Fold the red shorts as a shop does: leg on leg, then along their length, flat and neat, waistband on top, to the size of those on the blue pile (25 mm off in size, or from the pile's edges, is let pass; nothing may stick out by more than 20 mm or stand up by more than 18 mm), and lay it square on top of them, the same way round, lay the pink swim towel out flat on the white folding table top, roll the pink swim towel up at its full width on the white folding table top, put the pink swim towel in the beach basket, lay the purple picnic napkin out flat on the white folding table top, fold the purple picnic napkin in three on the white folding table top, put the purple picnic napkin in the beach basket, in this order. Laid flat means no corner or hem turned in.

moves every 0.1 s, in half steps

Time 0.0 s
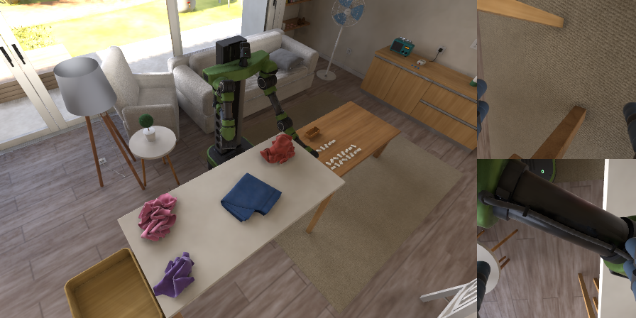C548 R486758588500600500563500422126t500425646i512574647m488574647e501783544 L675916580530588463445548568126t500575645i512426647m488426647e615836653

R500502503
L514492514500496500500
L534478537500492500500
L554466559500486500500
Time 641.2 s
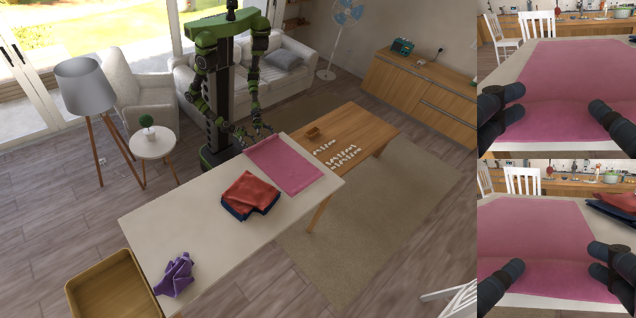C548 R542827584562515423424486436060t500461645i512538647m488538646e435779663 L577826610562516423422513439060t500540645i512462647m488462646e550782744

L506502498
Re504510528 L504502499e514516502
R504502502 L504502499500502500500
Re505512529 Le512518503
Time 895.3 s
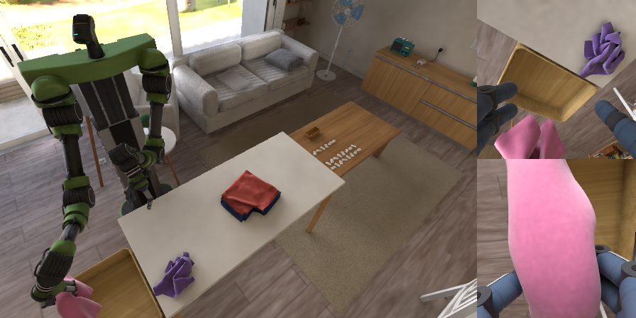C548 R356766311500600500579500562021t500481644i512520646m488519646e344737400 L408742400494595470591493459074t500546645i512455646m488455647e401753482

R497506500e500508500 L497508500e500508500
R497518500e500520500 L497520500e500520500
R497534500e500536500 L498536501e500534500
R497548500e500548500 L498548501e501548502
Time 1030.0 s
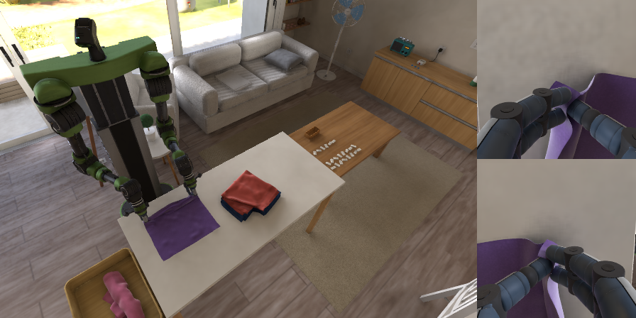C548 R387825427494600508442490581000t500488645i512499646m488500646e306774480 L447825472494600507565509425000t500518644i512505644m488503645e399774558

R514480479509500505500 L515480478509498508500
R515482478511500507500 L517480476509498508500
R515482478511500507500 L517480476511498507500
R515480478511500507500 L517480476511498507500
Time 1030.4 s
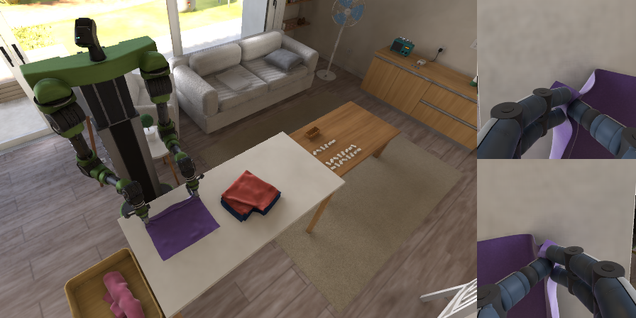C548 R390821424490599513443484580000t500487645i512499646m488500646e312776477 L450822469490599512566516426000t500518644i512505644m488503645e402776550

R515482478511500507500 L517480476510498510500
R519486475512502509500 L519484472511498511500
R522492473513502510500 L522490470511498511500
R524494469514502512500 L525494467514498512500
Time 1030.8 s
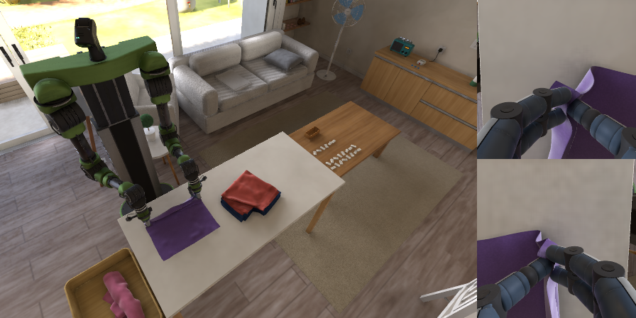C548 R393819420486597520444476579000t500487645i512499646m488500646e320776472 L453819465484597518565524428000t500518644i512505644m488503645e407776541

R524498469516500510500 L525496467514496512500
R522506470516500510500 L525504467514496512500
R520514471516500510500 L524514469514496512500
R520522471516502510500 L522520470513498513500
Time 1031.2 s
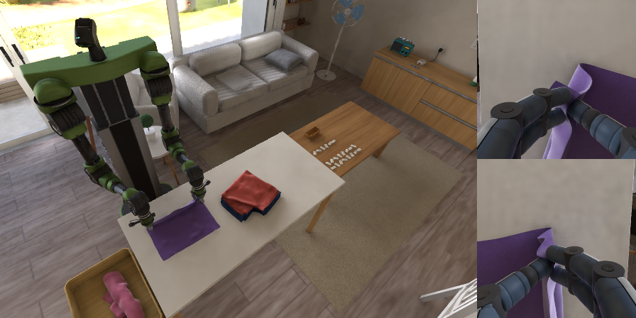C548 R396820416480594528446465577000t500487645i512499646m488500646e329776465 L457820460477594525565534432000t500518644i512505644m488503645e413776531

R519524472514502512500 L520524471513498513500
R515526478513502510500 L519524475511498511500
R512526483512500509500 L514526482510498510500
R507528487511500507500 L510526487509498508500
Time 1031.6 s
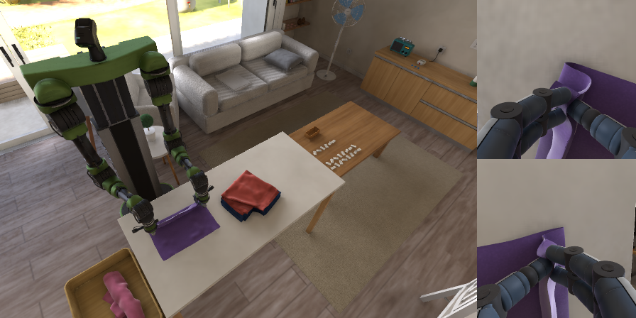C548 R399824412475590536449456574000t500488645i512499646m488500646e336775459 L460824456470590531563543435000t500518644i512505644m488503645e419774523

R506526488509500505500 L507526489508496507500
R504520492 L504518492507498505500
hold
Lt500490496
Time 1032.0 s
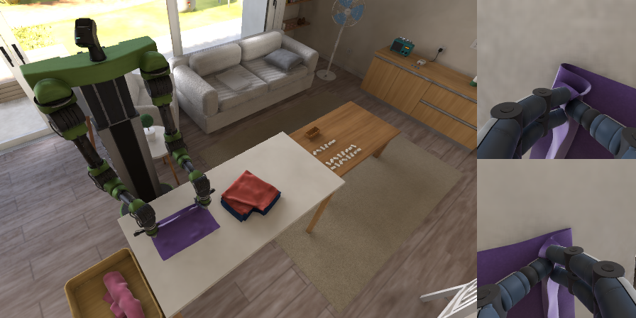C548 R400827411473588539450453573000t500488645i512499646m488500646e339774457 L461827455467588534562547437000t500518644i512505644m488504644e421773519

hold
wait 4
R498500501
hold
hold
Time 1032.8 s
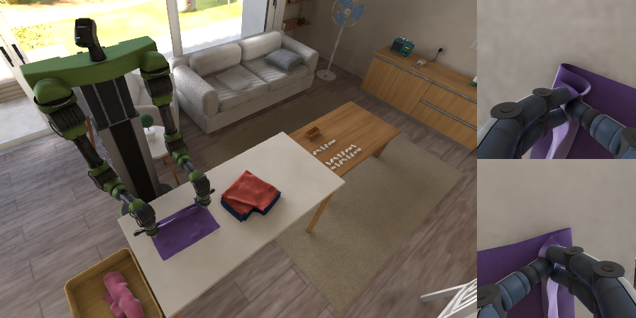C548 R400827411473588539450453573000t500488645i512499646m488500646e339774457 L461827455467588534562547437000t500517643i512505644m488504644e421773519

R497482500495500497500 L498482501495498497500
R497462500489500493500 L497464502490498490500
R496446501487500490500 L495448504487498487500
R496442501484500490500 L492442503486500486500
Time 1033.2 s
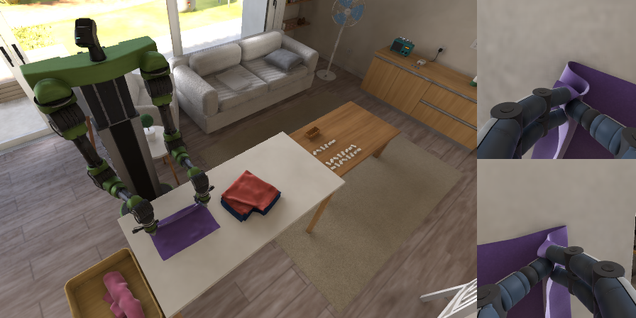C548 R400821411476591534448459575000t500488645i512499646m488500646e337774459 L461821455471591529565541435000t500517643i512505644m488504644e419774522

R496442501483500488500 L492442503486500486500
R497444502483500488500 L494442505486500486500
R497444505483500488500 L491444507486498486500
R493446508484500490500 L489446511486498486500
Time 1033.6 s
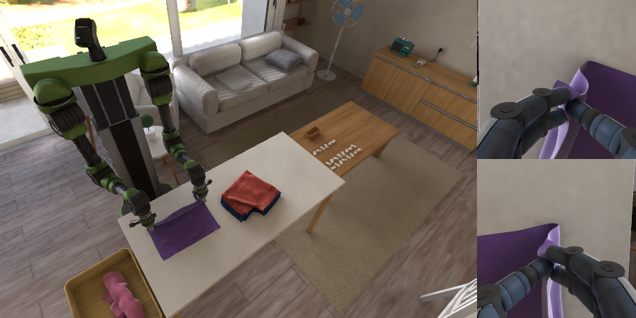C548 R400812412483595524446470579000t500488645i512499646m488500646e333775462 L460812456479596521568530433000t500517643i512505644m488504644e416775526

R490446510484502490500 L486446514487498487500
R489446511487502490500 L484446515487498487500
R489448511487500490500 L484446515487498487500
R490448510487500490500 L484448515487500487500
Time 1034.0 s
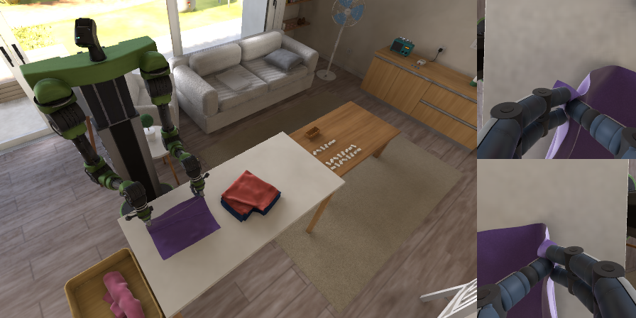C548 R398803413489598517445480581000t500488645i512499646m488500646e330776465 L458803458486598513570519432000t500517643i512505644m488504644e413776532

R490448510484500490500 L484448515489500486500
R489448511484502490500 L484448515489498486500
R487450513485500491500 L482452516489498489500
R486454514488500491500 L482456519489500489500
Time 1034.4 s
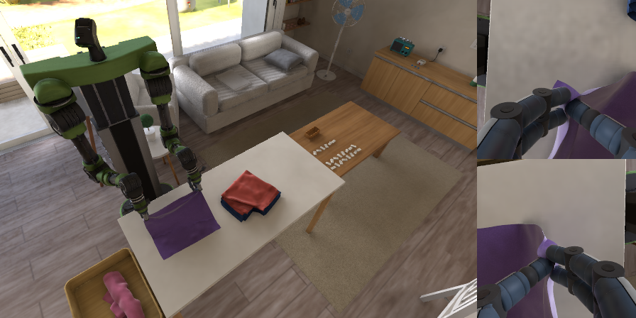C548 R397796415494599509444489582000t500488645i512499646m488500646e326776468 L456796461493599507572510431000t500517643i512505644m488504644e410776536

R486458514488500491500 L481458520490500490500
R487460516488500491500 L481458520491500489500
R485460517488500491500 L481458520491500489500
R485458517487500490500 L481460520490500487500
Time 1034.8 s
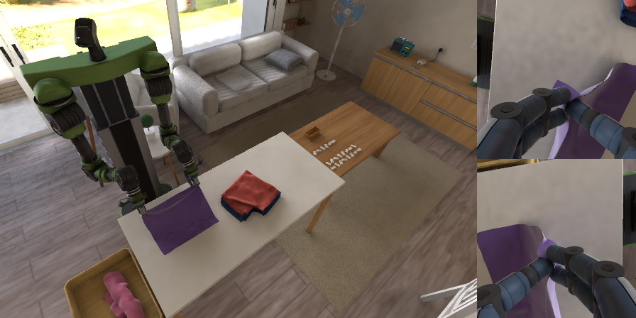C548 R395788418499600501444499583000t500488645i512499646m488500646e323776470 L453788464500600501572501431000t500517643i512505644m488504644e407776541

R485460517488500491500 L481460520489500489500
R486462514488500491500 L482462519490500490500
R490472510 L487472513492500493500
R492486503495500497500
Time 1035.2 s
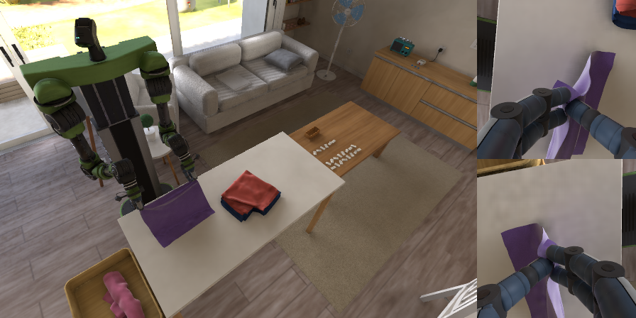C548 R393782420503600495444506583000t500488645i512499646m488500646e319776472 L450783467505600495572493431000t500517643i512505644m488504644e405776547

hold
R499500498
hold
hold
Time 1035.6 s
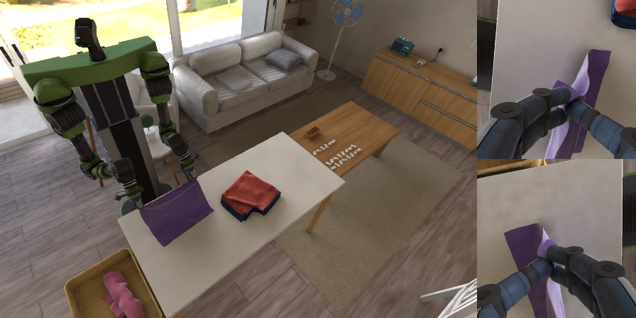C548 R393782420504600494444507583000t500488645i512499646m488500646e318776473 L450783467505600495572493431000t500517643i512505644m488504644e405776547

hold
R499498498 L499498498
R499488498e503490498 L499488498e500490500
R499472498e503474498 L499472498e500474500
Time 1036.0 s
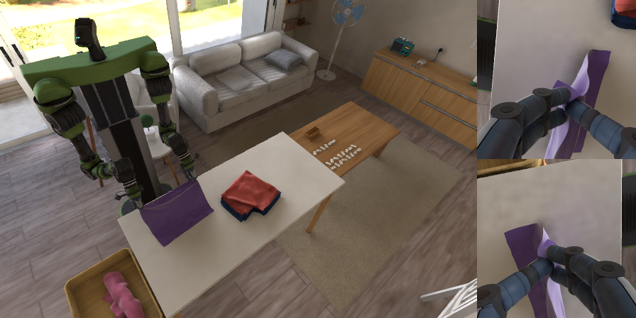C548 R393781420504600494444507583000t500488645i512499646m488500646e319776473 L450782468505600495572493431000t500517643i512505644m488504644e405776547

R499454498e505458496 L499454498e500458497
R499438498e509450495 L499438498e504450492
R499438498e509446495 L498438497e502446493
R498440497e508446497 L498438497e503446495
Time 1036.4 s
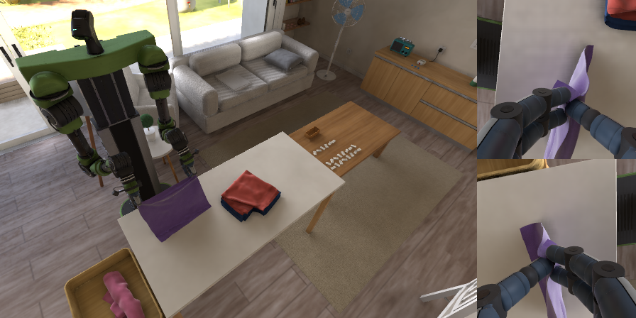C548 R393772421504600494444507583000t500488645i512499646m488500646e320769472 L450772468505600495572493431000t500517643i512505644m488504644e405769546

R498446497e503446498 L498444497e502446499
R499448498e502446499 L499446498e500446500
R499450498e502446499 L499448498e498446501
R499450498e502446499 L499448498e498446501
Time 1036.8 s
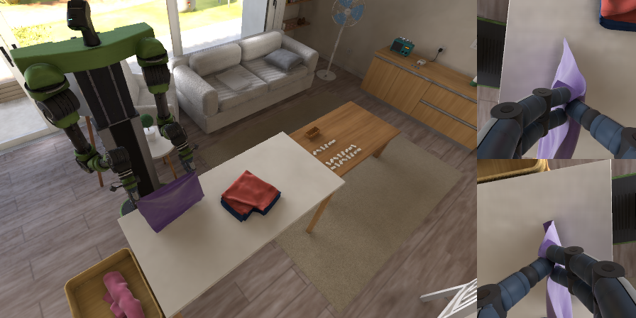C548 R393763420504600494444507583000t500488645i512499646m488500646e320760472 L450763467505600495572493431000t500517643i512505644m488504644e405760546

R499454498e498446501 L499452498e498446504
R499464498e492448503 L499464498e496446511
hold
L499492498
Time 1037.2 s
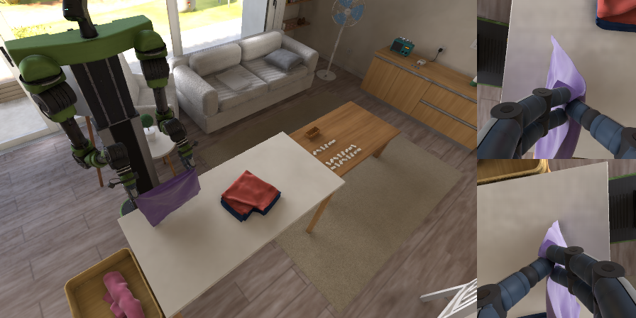C548 R393758421504600494444507583000t500488645i512499646m488500646e319752473 L450758468505600495572493431000t500517643i512505644m488504644e405752547

hold
hold
R499498496
hold
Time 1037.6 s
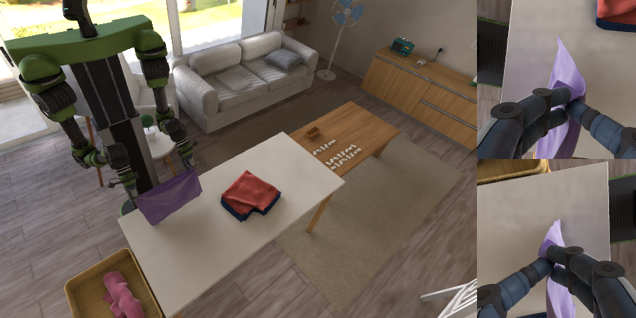C548 R393757420504600494444507583000t500488645i512499646m488500646e319752473 L450758468505600495572493431000t500517643i512505644m488504644e405752547

hold
R499500498
hold
hold
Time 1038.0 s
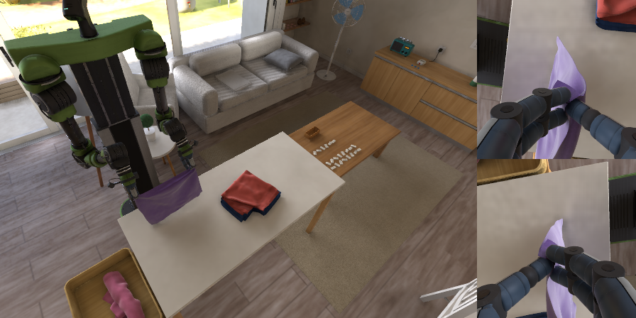C548 R393757420504600494444507583000t500488645i512499646m488500646e319752473 L450758468505600495572493431000t500517643i512505644m488504644e405752547

hold
hold
hold
hold
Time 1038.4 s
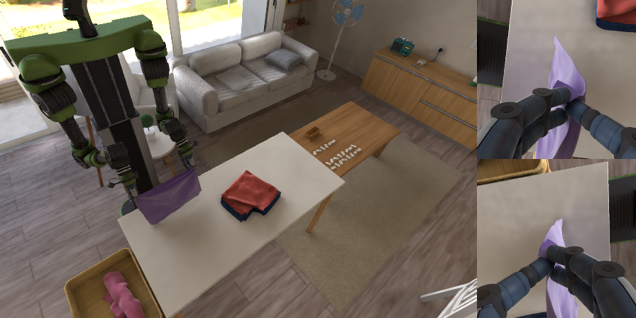C548 R393757420504600494444507583000t500488645i512499646m488500646e319752473 L450758468505600495572493431000t500517643i512505644m488504644e405752547

hold
hold
hold
hold
hold
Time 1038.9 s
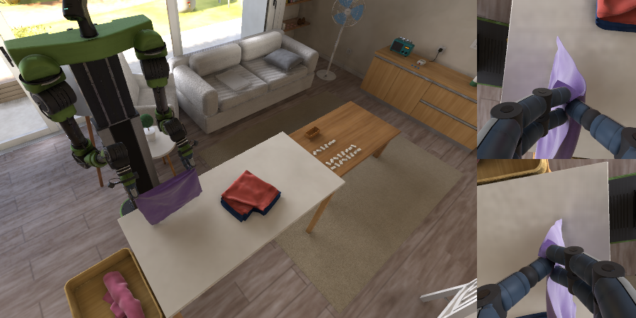C548 R393757420504600494444507583000t500488645i512499646m488500646e319752473 L450758468505600495572493431000t500517643i512505644m488504644e405752547

hold
hold
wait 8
R499498498 L499504498
R498494501 L497510500
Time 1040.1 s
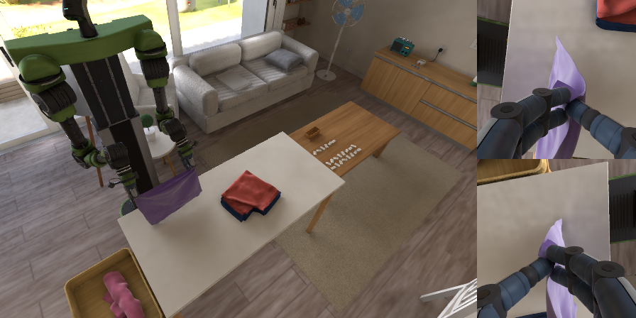C548 R393757420504600494444507583000t500488645i512499646m488500646e319752473 L450758468505600495572493431000t500517643i512505644m488504644e405752547

R497490502 L497514500
R497490502 L497516500502500499500
R497490502 L496516501
R497490502 L496516501
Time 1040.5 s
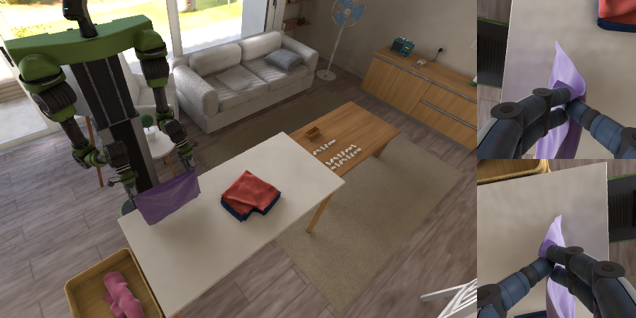C548 R393755421504600494444507583000t500488645i512499646m488500646e319752472 L450760468505600495572493431000t500517643i512505644m488504644e404751549

hold
hold
hold
L499502498
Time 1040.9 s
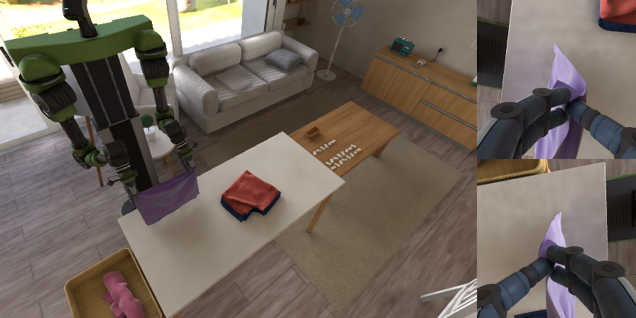C548 R393754422504600494444507583000t500488645i512499646m488500646e320752472 L450761468506600495572493431000t500517643i512505644m488504644e404751550

hold
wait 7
R502510496 L502508493
R505520491 L505516491
R506528488 L509522488
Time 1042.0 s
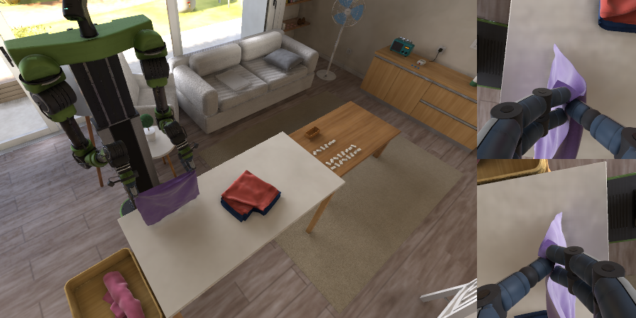C548 R393756421504600494444507583000t500488645i512499646m488500646e319752472 L450763468505600495572493431000t500517643i512505644m488504644e404751550

R509532485 L509524485
R512528480 L512522480
R519524475 L519520475
R522522470 L522518470
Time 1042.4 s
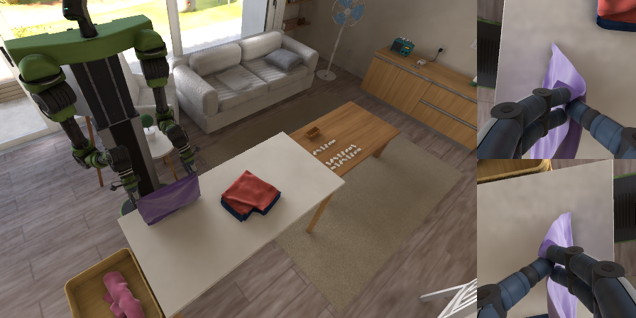C548 R395760418504600494444507583000t500488645i512499646m488500646e320752472 L453766465505600495572493431000t500517643i512505644m488504644e404751549

R524522469 L524518469
R524520469 L522518467
R524520469 L521516468
R524520469 L521514468
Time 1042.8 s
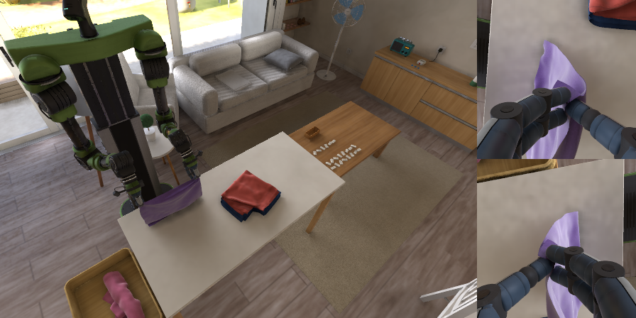C548 R399764413503600494444507583000t500488645i512499646m488500646e323752470 L457769460505600495572493431000t500517643i512505644m488504644e406752544

R522520467 L522516470
R521522468 L520518471
R519524472 L519522472
R517526474 L519524472
